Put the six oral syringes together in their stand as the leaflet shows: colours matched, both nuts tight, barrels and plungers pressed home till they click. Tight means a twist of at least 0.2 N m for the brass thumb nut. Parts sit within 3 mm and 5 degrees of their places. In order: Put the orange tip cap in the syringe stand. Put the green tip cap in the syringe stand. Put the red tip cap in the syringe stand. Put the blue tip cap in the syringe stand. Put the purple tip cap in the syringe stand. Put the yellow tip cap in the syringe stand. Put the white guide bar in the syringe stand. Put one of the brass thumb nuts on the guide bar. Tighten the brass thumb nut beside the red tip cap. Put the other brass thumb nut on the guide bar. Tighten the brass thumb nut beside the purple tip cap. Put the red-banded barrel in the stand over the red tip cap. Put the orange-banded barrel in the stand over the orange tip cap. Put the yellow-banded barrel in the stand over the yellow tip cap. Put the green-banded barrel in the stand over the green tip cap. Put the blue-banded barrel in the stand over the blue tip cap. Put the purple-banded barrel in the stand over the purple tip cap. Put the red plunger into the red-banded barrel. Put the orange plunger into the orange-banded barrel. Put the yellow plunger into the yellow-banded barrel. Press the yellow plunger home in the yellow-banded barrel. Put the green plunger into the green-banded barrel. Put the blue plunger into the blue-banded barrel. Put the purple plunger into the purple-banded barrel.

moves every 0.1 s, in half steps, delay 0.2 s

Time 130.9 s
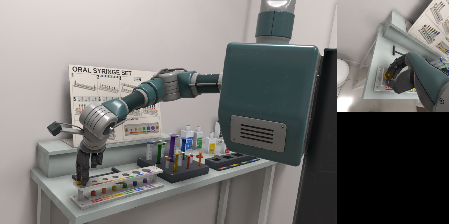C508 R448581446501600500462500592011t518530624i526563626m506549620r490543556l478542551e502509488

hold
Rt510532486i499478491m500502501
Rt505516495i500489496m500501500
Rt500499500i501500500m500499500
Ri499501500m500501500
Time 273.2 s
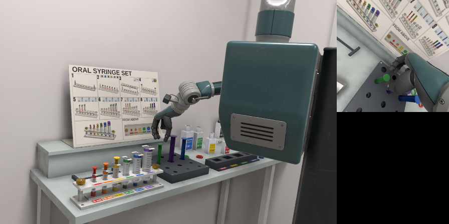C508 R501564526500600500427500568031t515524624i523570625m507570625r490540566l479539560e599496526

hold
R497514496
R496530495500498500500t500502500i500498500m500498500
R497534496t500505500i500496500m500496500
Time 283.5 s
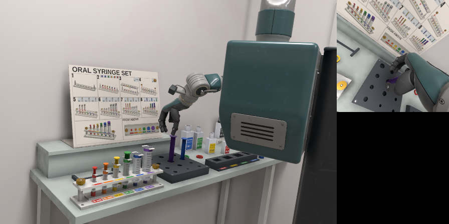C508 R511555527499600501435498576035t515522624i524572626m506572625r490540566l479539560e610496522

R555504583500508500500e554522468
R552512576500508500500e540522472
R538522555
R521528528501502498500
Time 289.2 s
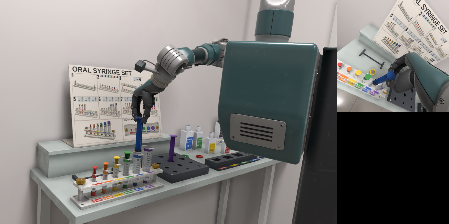C508 R483538479498600503430496571014t515530624i523560626m506557625r490543556l478542551e552477524

R501500498501492503500
R501500498502496501500
hold
hold
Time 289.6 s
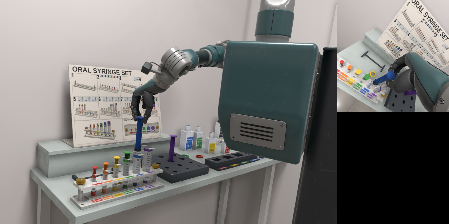C508 R483538479496600504425494566014t515530624i523560626m506557625r490543556l478542551e555477525

hold
R502500496
R503502495500502500500
hold
R500502496500502500500t500509497m500498499
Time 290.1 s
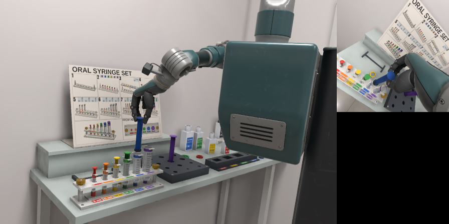C508 R483538479496600505425494566014t515530624i523560626m506557625r490543556l478542551e555478525

R499504497
R499508497
R502508496
R502506496
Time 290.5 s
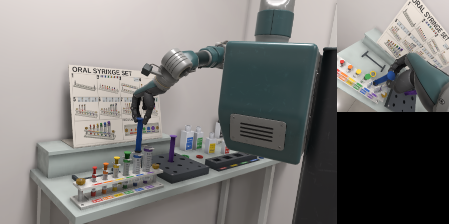C508 R483540479496600505426494567014t514530624i523560626m506557625r490543556l478542551e554478525

R502506496
R499508497
hold
hold
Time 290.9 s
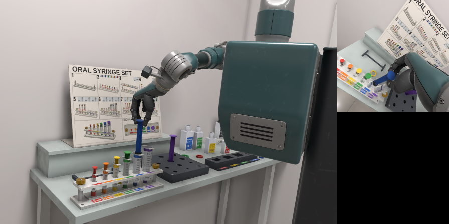C508 R483541479496600505426494567014t514530624i523560626m506557625r490543556l478542551e554479525

hold
R502520496t502510498i499492498m500497499
R502542496t502513497i499491497m500496498
R502558496
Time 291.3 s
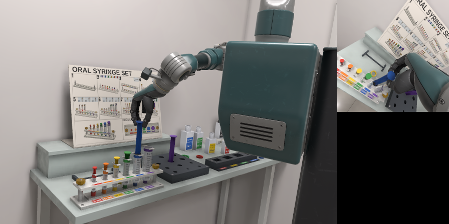C508 R483543479496600505426494567014t514530624i523560626m506557625r490543556l478542551e553480525

R499564497
R501566498e488530500
R502562496
R502544496
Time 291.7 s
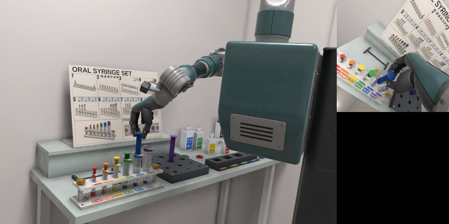C508 R483555479496600504426494567013t514530624i524560625m506557624r490543556l478542551e550487525

R502530496
R501518498
R499512497
R501508498
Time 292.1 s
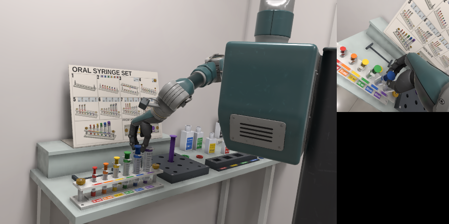C508 R483564479496600505426494567013t514530624i524560625m506557624r490543556l478542551e549491525

Rt503513496
R501506498
hold
R501500498
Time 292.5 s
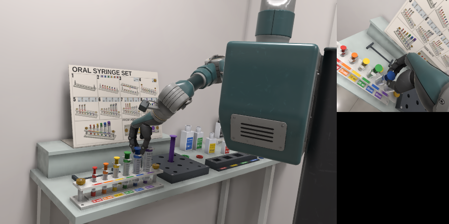C508 R483564479496600504426494567013t514531624i524560626m506557624r490543556l478542551e549491525

R501500498
hold
hold
hold
hold
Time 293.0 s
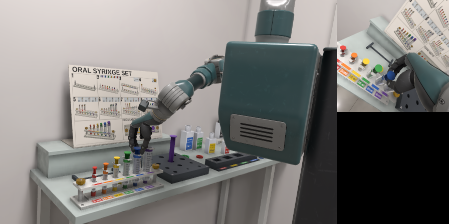C508 R483564479496600504426494567013t515531624i524560626m506557624r490543556l478542551e549491525

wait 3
Rt503509498i499493498m500497499
Rt501503499i500498499m500499499
Rt500499500i500501500m500501500
Rt500499500i500501500m500502500
Rt500498500i499502500m500502500
Rt500497500i500502500m500503500
Rt500494500i500507500m500507500r500499501l500499501
Rt500491501i500508500m500510501r500499502l500500503
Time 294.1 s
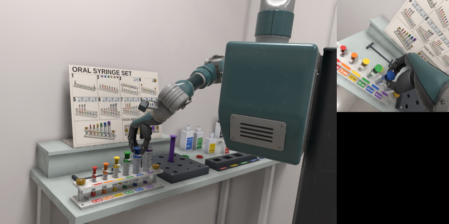C508 R483564479496600504426494567018t515528624i524563626m506559624r490543556l478542551e548491525

Rt500491501r500498506l500499503
Rm500505501r500499504l501498506
R500496496m500502500
R502482496t500502500r500499503l500500503
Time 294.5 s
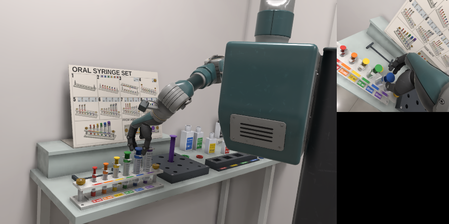C508 R483564479496600504426494567035t515520624i524570626m506569625r490541560l478541554e548491525

R504468502500502500500t501500500i500503500m500504500l500500502
R513466518500512500500t500501500r500499503
R521474537498522499500r500500502
R529484555498532499500
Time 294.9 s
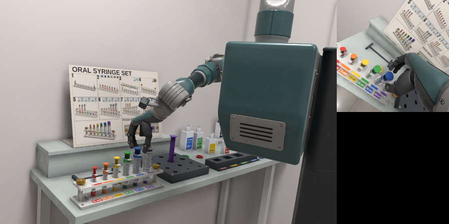C508 R484559481496600505428494569039t515519625i524573626m506573625r490540564l478539559e551488526

R533492564498536499500r500501501
R535498565498538499500
R533498564498538499500
R533498564498540499500r500500501
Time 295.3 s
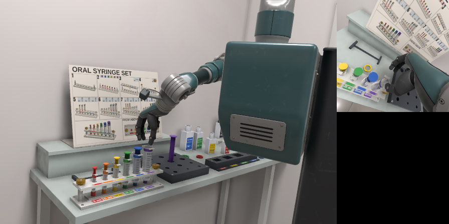C508 R491557494498600503447496585040t515519625i524574626m506574625r490540565l478539559e562489528

R535498565498540499500
R535498565500538500500e548500504
R535498565500538500500e546498503
R535498565498538499500
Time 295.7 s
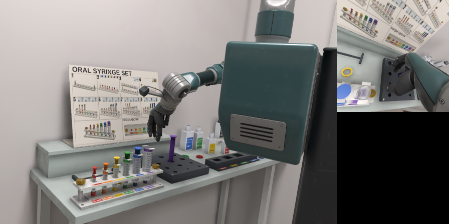C508 R497557506499600502470498596040t515519625i524574626m506574625r490540566l478539559e571490529

R535498565498538499500
R535498565498538499500
R535498565498538499500
R535498565498538499500
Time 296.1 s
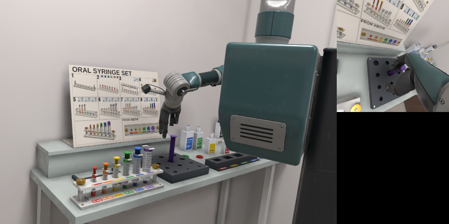C508 R505557523499600501502499600040t515519625i524574626m506574625r490540566l478539559e580491529

R533498561500536500500
R525502546500528500500
R518504530500518500500
R508502514500510500500
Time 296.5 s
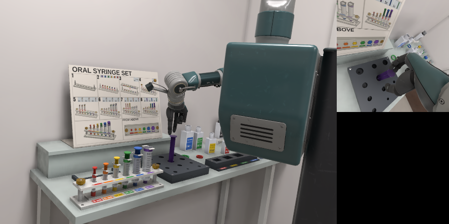C508 R512557536500600500526500596040t515519625i524574626m506574625r490540566l478539559e585492529

hold
hold
hold
R502516496
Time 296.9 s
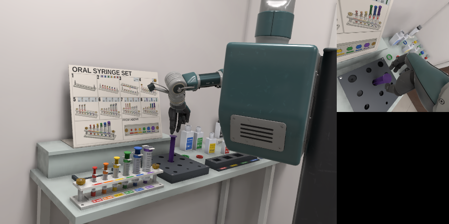C508 R513557538500600500531501595040t515519625i524574626m506574625r490540566l478539559e585492529

R503530495501500498500t500504500i500496500m500497500e495502502
R503534495t500506500i500494500m500495500
R500528496i500494500m500495500
R500516496t500505500i500494500m500495500
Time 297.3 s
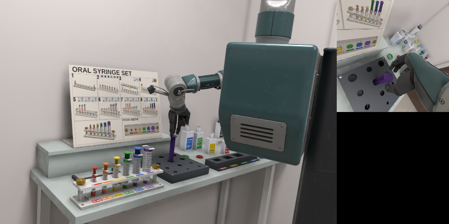C508 R513561538501600500531500595036t515521625i524572626m506572625r490540566l478539559e584493529

R501504498t500505500i500494500m500495500
Rt500505500i500494500m500495500
Rt500502500i500493500m500495500
Rt500500499i499499500m500495500
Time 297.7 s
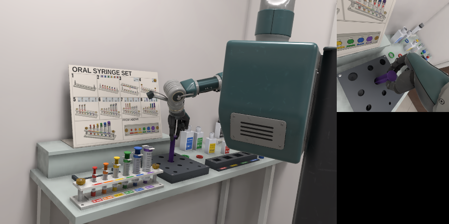C508 R513565538501600500531500595022t515527625i524564626m506565626r490540566l478539559e584493529

R502496496t501506499i499497499m500499499r500500499l501500500
R500482496t501512497i499496498m500499498r500500497l501500498
R500464496t501512497i499495498m500498498
R500442496i499494498m500496499r500500497l501500497
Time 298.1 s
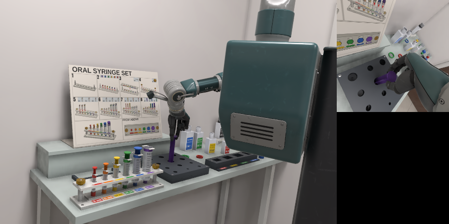C508 R513564538501600500531500595021t515527625i524563626m506563625r490540566l479539559e584493529

R500424496t501509498i499493498r500500497
R497412489r500500497l501501498
R490408476m500495498r500500497l500500498
R479420450t501510498r500500497l500500498e473468499
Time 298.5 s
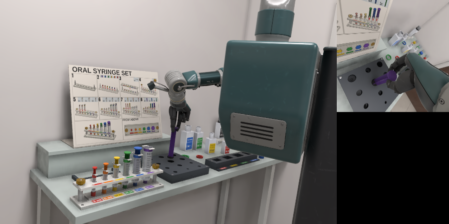C508 R513551537500600500531500595020t515529624i524563626m506564625r490540562l479539556e586490528

R470436426l500500498e455454498
R463454414r500501497l500501498e439442494
R460466407l500501498e430428487
R460474403e425414475
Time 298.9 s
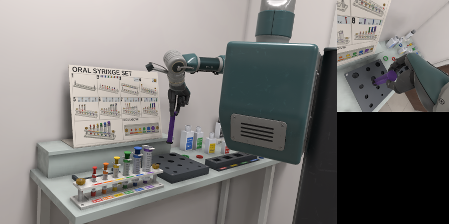C508 R508535526500600500531500595019t515529624i524563626m507563625r490540559l479540553e576480528

R460478403e422410464
R462482404r500502499l500501499e422424460
R462484404e421434452
R464488407e425444450
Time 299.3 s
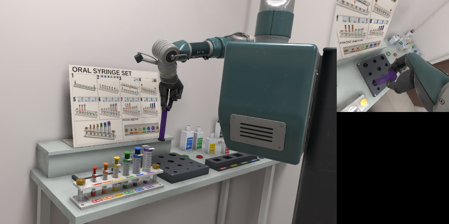C508 R498530504500600501531499595019t515529624i524563626m507563625r490541557l478541551e559462520

R466492416e431462455
R474502435
R484510459
R494508481
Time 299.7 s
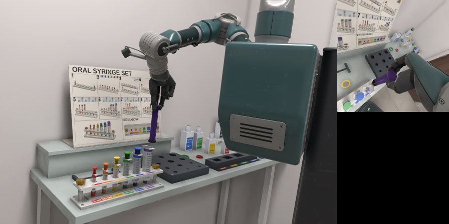C508 R491529487500600501531499595019t515529624i524563626m507563625r490542556l478542551e544454511

hold
R500498496
R500498496
hold
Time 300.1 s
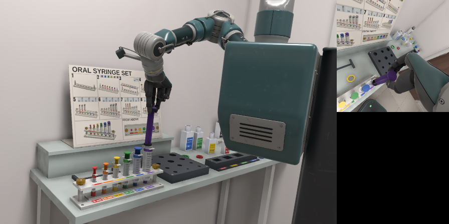C508 R491530485500600501531499595019t515529624i524563626m507563625r490542556l478542551e542454510

hold
hold
hold
R501498498501500498500
hold
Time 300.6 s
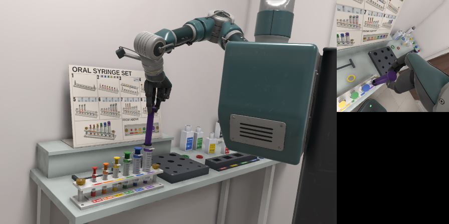C508 R491530485500600501531499595019t515529624i524563626m507563625r490542556l478542551e542454510

R501500498503500499500
R501500498503500499500
hold
R501500498
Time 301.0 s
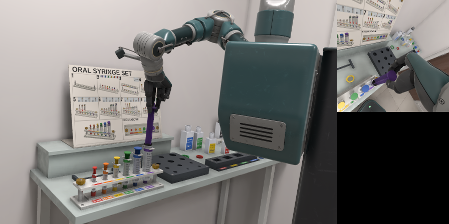C508 R491530485501600502531498595019t515529624i524563626m507563625r490542556l478542551e541454510

R501502498
R502506496
R500508496
R500508496
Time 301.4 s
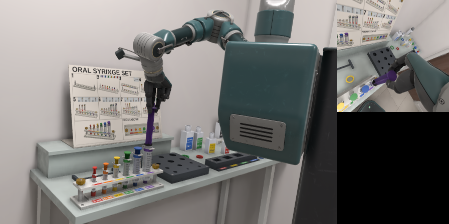C508 R491530486502600502531498595019t515529624i524563626m507563625r490542556l478542551e541454510

R499506497
R501506498
R502506496
hold
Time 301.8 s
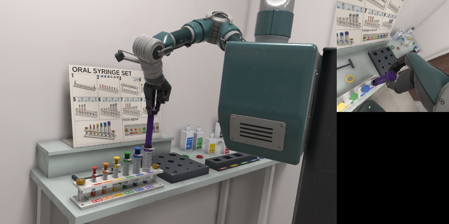C508 R491532486502600502531498595019t515529624i524563626m507563625r490542556l478542551e540455510

hold
hold
R501516498t502513496i498491497m499494497r499501500
R501536498t502514496
R502554496
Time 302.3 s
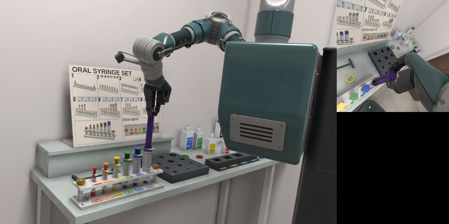C508 R491534486501600502531498595019t515529624i524563626m506563625r490543556l478542551e540456510

R500560496
R500562496e475528500
R500562496
R502558496
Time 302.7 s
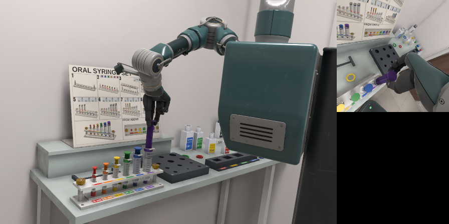C508 R491544486502600502531498595019t515529624i524562626m506563625r490543556l478542551e535462511

R501554498
R501540498
R500524496
R500514496
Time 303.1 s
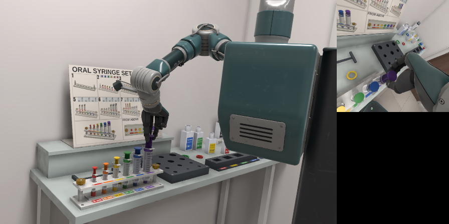C508 R491558486502600502531498595019t515529624i524562626m506563624r490543556l478542551e530468511

R502512496
hold
hold
R499500497500500500500
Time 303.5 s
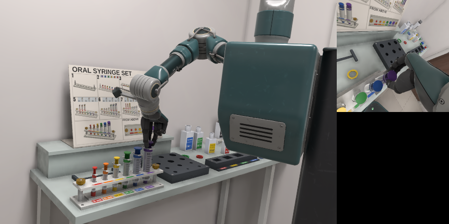C508 R491560485501600502530498595019t515529624i524562625m506563624r490543556l478542551e529469511

hold
Rt501514496m500495499
hold
hold
hold
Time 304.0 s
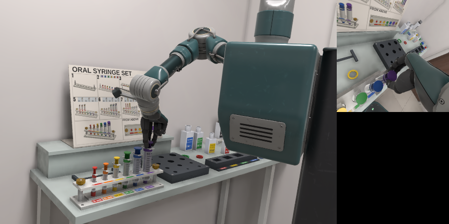C508 R490560485501600502530497595019t515529624i524562625m506563625r490543556l478542551e529469511

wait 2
Rt501513497
Rt500506499i499496499m500497499
Rt500499500i500501500m500501500
hold
Rt500499500i500502500m500502500
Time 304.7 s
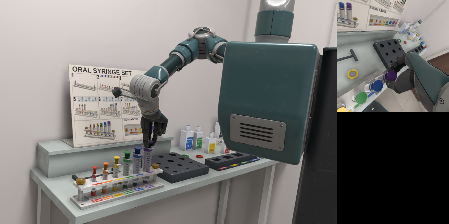C508 R490560485501600502530498595023t514527624i524564625m506565625r490543556l478542551e529469511

Rt500498500i500502500m500502500
Rt500497500i500504500m500503500
Rt500494500i500510500m500507500r500500503l500499501
Ri500510500r500498506l501498505
Rt501497500i499508500r500499503l500499504
Ri500501500r500498505l500499503
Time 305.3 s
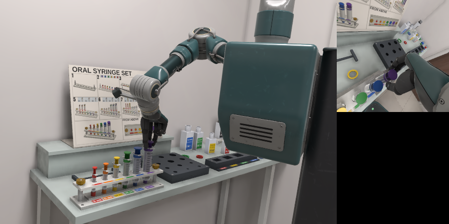C508 R490560485501600502530498595037t514522624i524574625m506572625r490542560l478540554e529469511

R501488498i500498500l500500502
R502472496m501500500r500498503
R498456483r500500502l501500502
R492446461i500499500r500500502
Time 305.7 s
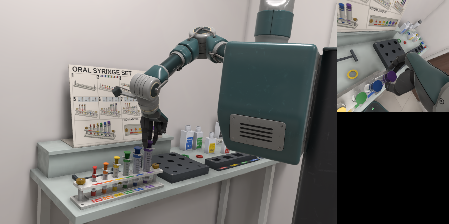C508 R491556485501600502531498595037t515521624i524573625m506572625r490540564l478540556e530468511

R484442437501500498500l500500502
R479442418l500500502
R476446411e457464442
R475450413e462446427
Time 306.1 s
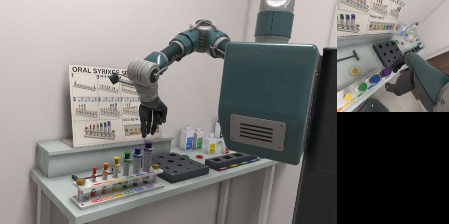C508 R488546474502600503531497595037t515521624i524572625m507572625r490540566l478539559e526462504

R480458428e471454436
R484470446e479476459
R489486471
R495496488
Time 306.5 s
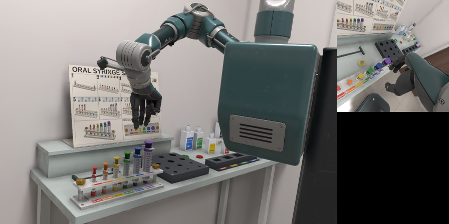C508 R483536458502600503531497595037t515521624i524572625m507572625r490540566l478539559e519453491

hold
hold
hold
hold
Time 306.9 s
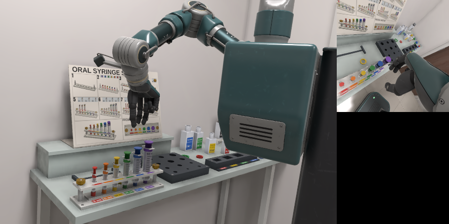C508 R482536458502600502531497595037t515521624i524572625m507572625r490540566l478539559e518453490

hold
hold
hold
hold
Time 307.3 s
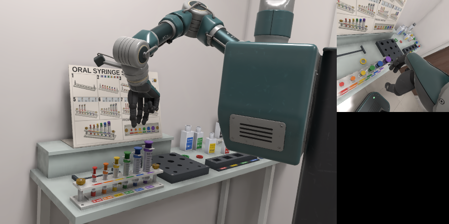C508 R482536458502600502531497595037t515521624i524572625m507572625r490540566l478539559e518453490

hold
hold
hold
hold
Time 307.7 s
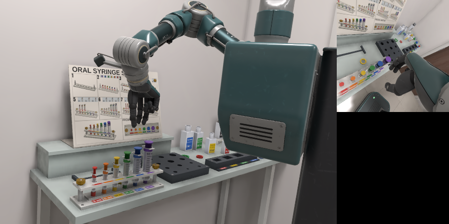C508 R482536458502600502531497595037t515521624i524572625m507572625r490540566l478539559e518453490

done
